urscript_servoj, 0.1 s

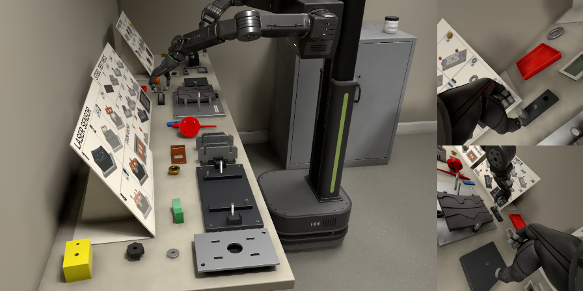R joints 102 49 -106 113 70 -51 49, 529 -116 144, -2 6 -100, 90 43 0, 49, tips 12 9 104, 18 70 105, 3 70 105, -10 70 102, -23 73 92. L joints 97 15 -123 59 80 -42 58, 705 104 70, 0 0 -100, -100 0 0, 32, tips 13 -17 104, 17 -61 105, 3 -62 105, -10 -62 102, -23 -64 92. Torso joints 686. Base. Camera 672 1728 644, -11 -88 -47, -99 13 0
servoj([1.7787, 0.8498, -1.8427, 1.9720, 1.2143, -0.8879, 0.8577]) # right
rq_move(100) # right
set_thumb([0.012, 0.009, 0.104]) # right
set_index([0.018, 0.070, 0.105]) # right
set_middle([0.003, 0.070, 0.105]) # right
set_ring([-0.010, 0.070, 0.102]) # right
set_little([-0.023, 0.073, 0.092]) # right
servoj([1.6945, 0.2562, -2.1387, 1.0331, 1.3896, -0.7402, 1.0128]) # left
rq_move(155) # left
set_thumb([0.013, -0.017, 0.104]) # left
set_index([0.017, -0.061, 0.105]) # left
set_middle([0.003, -0.062, 0.105]) # left
set_ring([-0.010, -0.062, 0.102]) # left
set_little([-0.023, -0.064, 0.092]) # left
set_torso([0.686])
set_base([0.000, 0.000, 0.0000])

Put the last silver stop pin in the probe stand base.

servoj([1.8177, 0.9487, -1.8618, 1.9586, 1.4038, -0.8241, 0.5719]) # right
rq_move(91) # right
set_thumb([0.012, 0.007, 0.104]) # right
set_index([0.018, 0.071, 0.105]) # right
set_middle([0.003, 0.071, 0.105]) # right
set_ring([-0.010, 0.072, 0.102]) # right
set_little([-0.023, 0.074, 0.092]) # right
servoj([1.6690, 0.2325, -2.1746, 1.0003, 1.3898, -0.6993, 1.0303]) # left
rq_move(154) # left
set_middle([0.003, -0.061, 0.105]) # left
set_base([0.000, 0.000, 0.0001])
